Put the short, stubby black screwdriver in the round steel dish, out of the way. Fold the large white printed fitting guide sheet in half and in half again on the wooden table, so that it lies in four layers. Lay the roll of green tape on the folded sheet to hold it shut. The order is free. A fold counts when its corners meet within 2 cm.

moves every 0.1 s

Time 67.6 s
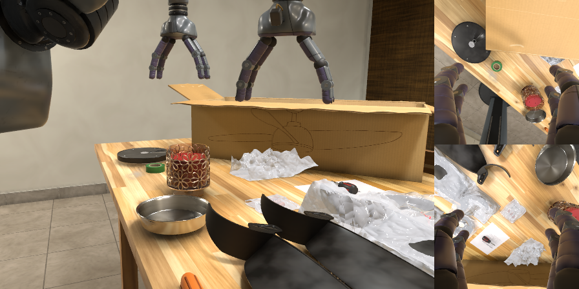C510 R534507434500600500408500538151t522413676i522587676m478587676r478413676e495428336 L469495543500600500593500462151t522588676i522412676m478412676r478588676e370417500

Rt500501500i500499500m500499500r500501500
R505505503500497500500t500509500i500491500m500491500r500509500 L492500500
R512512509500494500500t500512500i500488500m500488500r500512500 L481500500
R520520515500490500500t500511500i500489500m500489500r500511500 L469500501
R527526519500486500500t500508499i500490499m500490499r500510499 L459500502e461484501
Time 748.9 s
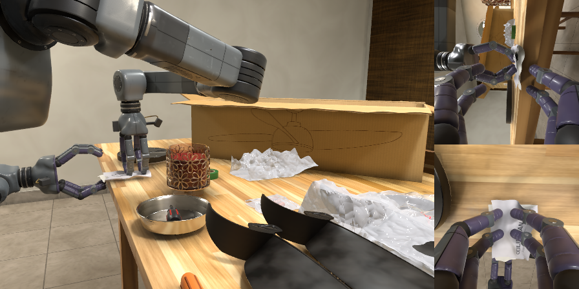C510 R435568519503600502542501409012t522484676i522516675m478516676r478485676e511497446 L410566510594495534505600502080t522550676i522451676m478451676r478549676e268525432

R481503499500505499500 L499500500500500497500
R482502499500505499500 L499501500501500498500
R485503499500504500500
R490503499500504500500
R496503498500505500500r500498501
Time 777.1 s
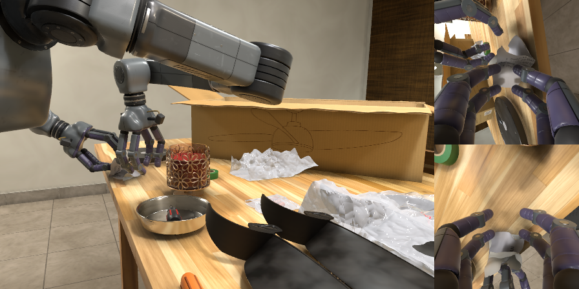C510 R446561502509599508452512413045t522468676i522532676m478532675r478468676e521497429 L422561520588547498453588501020t522520676i522481676m478481676r478520676e266500482

R497501496502502497500t500505500i500495500r500505500
R496500497502502498500t500508500i500492500m500492500r500508500
R496500497502502498500t500505500i500495500m500490500
R496501496502503497500t500508500i500492500m500489500r500508500
R497501497503503497500t500505500i500495500m500495500r500505500
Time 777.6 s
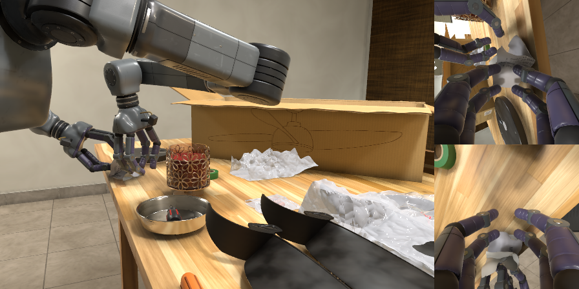C510 R445561501515598512448518416026t522478676i522523676m478521676r478477676e521497430 L422561520588547498453588501020t522520676i522481676m478481676r478520676e266500482

R496501497503502497500t500505500i500495500m500496500r500505500
R493501500t500504500i500495500m500497500r500505500
R491501504t500503499i500496499m500496499r500505499
R491501507t500509497i500487495m500487495r500513495
R490501507t500502499i500497499m500498499r500503499
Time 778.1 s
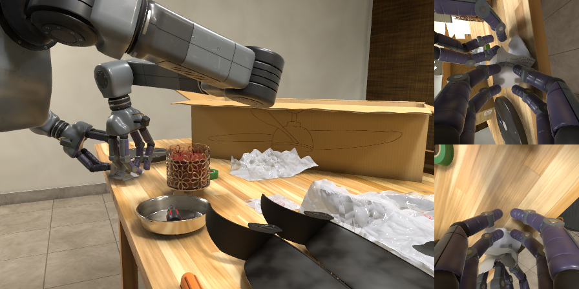C510 R441562502517597514447521418010t522486675i522514674m478514674r478486675e518498434 L422561520588547498453588501020t522520676i522481676m478481676r478520676e266500482

R491501506t500505498i500492497m500492497r500508497
R491501506t500496502i500505503m500506503r500494503
R494503504
R498505501
R501506500
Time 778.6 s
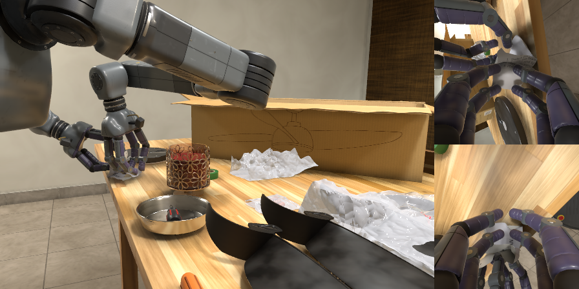C510 R437564504518597514447521418010t522485676i522515676m478515675r478485676e515500438 L422561520588547498453588501020t522520676i522481676m478481676r478520676e266500482

R501505500
R500505500
R500506500
R500506501
R500505501
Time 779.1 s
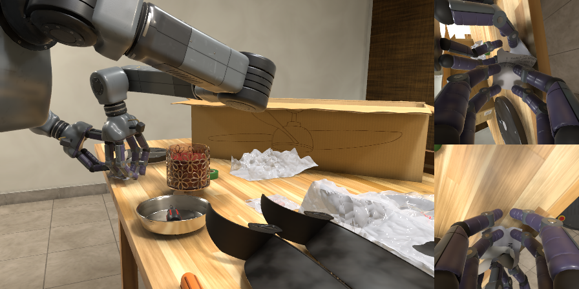C510 R437567504517597514447521418011t522485676i522515676m478516676r478485676e515501437 L422561520588547498453588501020t522520676i522481676m478481676r478520676e266500482

hold
hold
R500501500
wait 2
Rm500501501
L496499504500500501500
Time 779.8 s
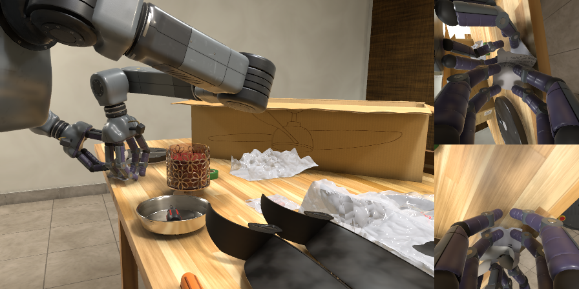C510 R437567505517598514447521418011t522485676i522515676m478515675r478485676e515501437 L422561520588547498453588501020t522520676i522481676m478481676r478520676e266500482

L491498508
Rm500501501 L489498509500500502500
L489498509
R503500501 L490498509500500502500
R506500502m500502501 L490499509t500503500i500497500m500496500r500503500
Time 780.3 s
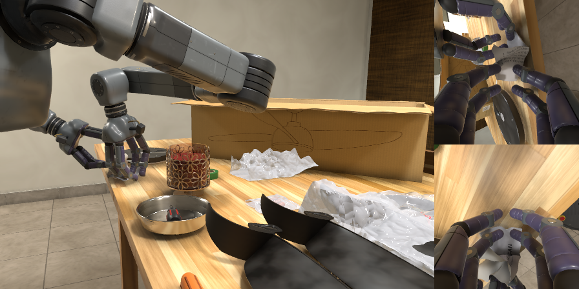C510 R438567505517598514447521418011t522485676i522515676m478515676r478485676e515501437 L416560525587550498450587501020t522520676i522480676m478481676r478520676e264495482

R508501503 L492496510500501501500
R508501503m500502501 L494494510500501502500t500503500i500496500r500504500
R508501503 L495494510500500502500t500505500i500495500m500496500r500505500
R508501503 L495495511500500502500t500503500
R508501504 L495495511500500502500t500506500i500494500m500494500r500506500
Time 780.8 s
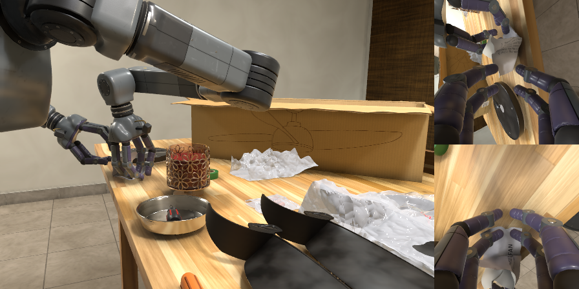C510 R442567506517598514447521418011t522485676i522515676m478515676r478485676e517500435 L412557531585552498448585501032t522525676i522475676m478475676r478525676e264492483

R508501504 L495494511500500502500t500503500i500497500m500496500r500503500
R508501503 L495494510500500502500t500507500i500493500m500493500r500507500
R507501503 L496494510500500502500t500503500i500497500m500497500r500503500
R505501502 L496494511500500502500t500507500i500493500m500493500r500507500
R502500501m500503501 L495494511500500502500t500503500i500497500m500497500r500503500
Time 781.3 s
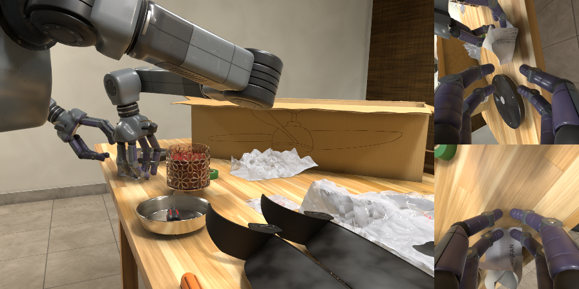C510 R445567508517598514447521418011t522485676i522515676m478515676r478485676e518499433 L409554537583555498445583501045t522532676i522468676m478468676r478532676e264491484

R501496500 L495495510500500502500t500507500i500492500m500492500r500508500
R500491499 L495495509500500502500
R500488499m500501500e502492502 L497496506
R501489498m500499499
R507492495m500498499
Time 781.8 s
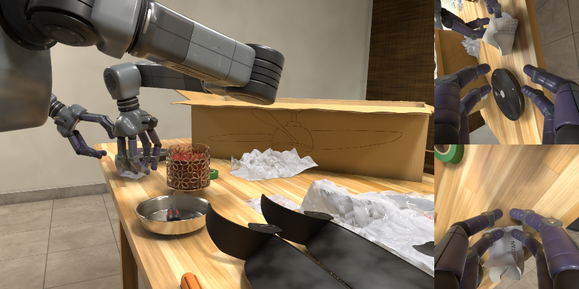C510 R446563507517597514447521418011t522485676i522515676m478517676r478485676e519497434 L407552540582557498443582501060t522539676i522461676m478461676r478539676e264490484

R513495492
R515497490
R514498491t500495500i500505500m500504500r500496500
R510498495498501502500r500495500
R507497499497502504500r500496500 L500500500
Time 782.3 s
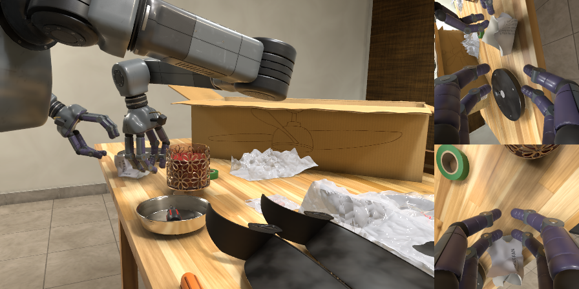C510 R452561503516598513447520418018t522481676i522518676m478519676r478482676e523495426 L407552540582557498443582501060t522539676i522460676m478460676r478540676e264490484

R506498501496502505500t500493500i500507500m500507500r500493500
R506498502496502505500t500496500i500504500m500504500r500496500
R506498502497502504500t500491500i500510500m500510500r500490500
R506498501497502504500t500497500i500504500m500504500r500496500
R505498501496502505500t500490500i500511500m500511500r500489500
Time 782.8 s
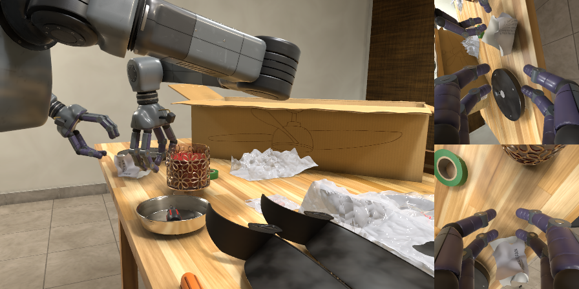C510 R455560503508600506442510419036t522472676i522527676m478528676r478473676e524494424 L407552540582557498443582501060t522539676i522460676m478460676r478540676e264490484

R505498502497502505500t500497500i500504500m500504500r500496500
R505498502497502505500t500489500i500511500m500511500r500489500
R505498501497502504500t500492500i500509500m500509500r500491500
R503498501498501503500m500507500
Rt500497500
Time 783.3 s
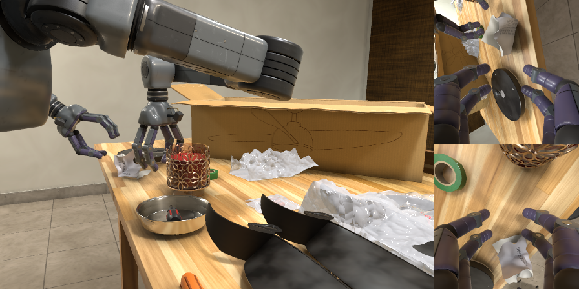C510 R458559504500600500439500421060t522460676i522539676m478539676r478461676e525494422 L407552540582557498443582501060t522539676i522460676m478460676r478540676e264490484

R501500500m500501500
hold
hold
hold
R499500500501498498500t500502500i500497500m500497500r500504500 L500502497500501501500t500497499i500502499m500503499r500497499
R498501500502495497500t500507499i500490498m500490498r500511498 L501503495501503503500t500493498i500509498m500509498r500491498
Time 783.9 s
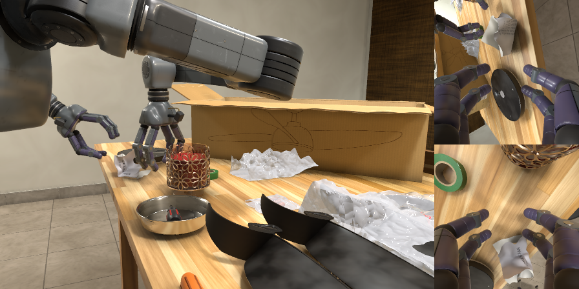C510 R458559504501600501440501420061t522460676i522540676m478540676r478460676e525494422 L407553540581558497442582501059t522539676i522461676m478461676r478539676e264491484

R497501500502495498500t500505500i500495500m500495500r500505500 L501503494501503503500t500495500i500505500m500505500r500495500
R498501500502495498500t500505499i500494499m500494499r500506499 L501503494500503503500t500496501m500504501r500496501
R498500500502494498500t500511498i500486497m500486497r500514497 L501504493500503503500t500498501i500502501m500502501r500498501
R498500500502494498500t500504501i500496501m500496501r500504501 L501504493500503503500t500496499i500507499m500507499r500493499
R498501500502495497500t500503501i500499501r500501501 L501504493501503503500t500496500i500502501m500503500r500497500
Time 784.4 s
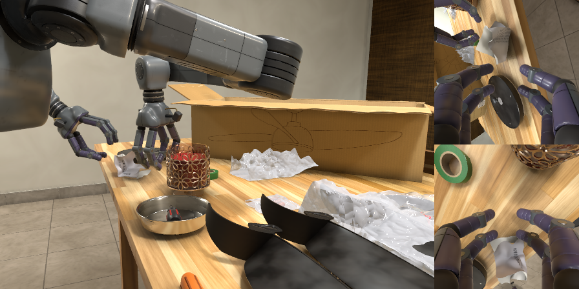C510 R457559505504600505449507414035t522472675i522526674m478526674r478475674e525494422 L408555536578563493438578506045t522532676i522468675m478468676r478532676e265493485

R498501500503495497500t500501501i500498501m500498501r500502501 L501503494501503503500t500495500i500504500m500505500r500495500
R498500501503495498500i500499500m500499500r500501500 L501503494500503503500i500503501r500497501
R498500501502495498500t500505498i500493498m500492498r500507498 L501503494500503503500t500495500i500505500m500505500r500495500
R498501500502495498500t500503500i500498500m500498500r500502500 L501504493501503503500t500496500i500505500m500505500r500495500
R497501500502495498500t500503499i500496499m500496499r500504499 L501504493501503503500t500495500i500505500m500505500r500495500
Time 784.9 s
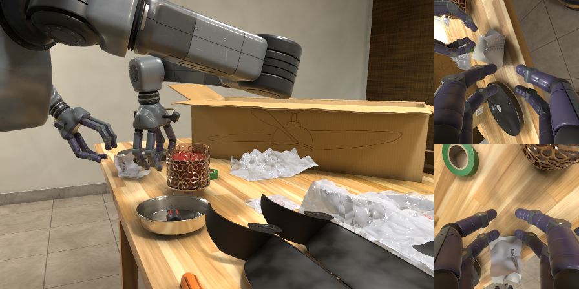C510 R456560505508599510458513410030t522475675i522524674m478523675r478477675e525494423 L408557533573567489434574510032t522525676i522474676m478475676r478525676e267494486

R497500500502494498500t500508498i500488497m500488497r500512497 L501503493500503504500t500496500i500505500m500505500r500495500
R498500501502494498500t500503501i500498501m500497501r500503501 L501503494500503504500t500495500i500505500m500505500r500495500
R499501501503495498500i500499502m500499502r500501502 L501504494501503503500t500496500i500505500m500504500r500495500
R498501500503495498500t500500502i500501503m500500503r500500503 L501504494501503503500t500495500i500505500m500505500r500495500
R498500500502495497500t500504501i500498501m500497501r500503501 L501503494500503503500t500496500i500505500m500504500r500496500
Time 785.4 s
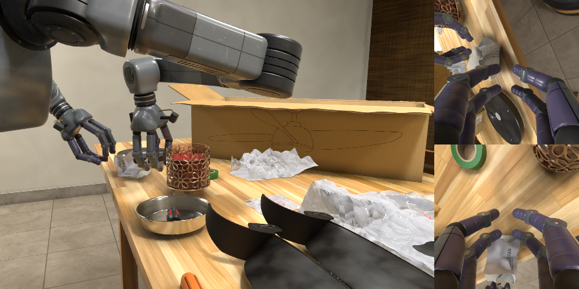C510 R455560505511598516469518407022t522479676i522520676m478519676r478481676e525493423 L409559529568572486430570515018t522518676i522481676m478482676r478518676e269497488

R497500500502495497500t500505500i500495500 L501503494500503503500t500498499i500504499m500504499r500496499
R493501502t500502499i500496499m500495498r500504498 L501504494500503503500t500491497i500513495m500513495r500487495
R489501503t500506497i500490496m500490496r500510496 L501504493500503503500t500496500i500505500m500504500r500495500
R487501504t500502500i500499500m500501500r500500501 L501503493501503503500i500502501
R487501504t500501501m500503501r500498501 L501503494501503503500t500499502i500499503m500499503r500500503
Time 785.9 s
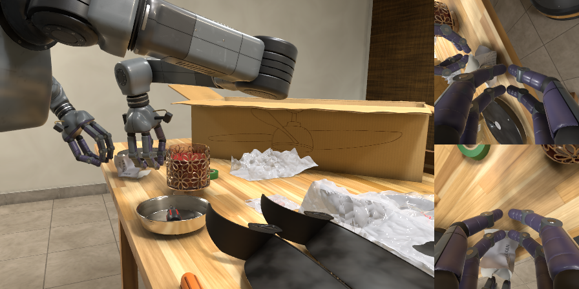C510 R450561507513598518474521406007t522486674i522512674m478511674r478489674e523494427 L409561525563576483427565520003t522511675i522489675m478489675r478510675e270499489

R486501504r500495502 Lt500497501i500503501m500503501r500497501
R487501503 L500501499500501501500t500496500m500504500r500495500
R492504502 Lt500496500i500505500m500505500
R498506501 Lt500494497i500508496m500508496r500491496
R501507501 Lt500487494i500519491m500519491r500481491
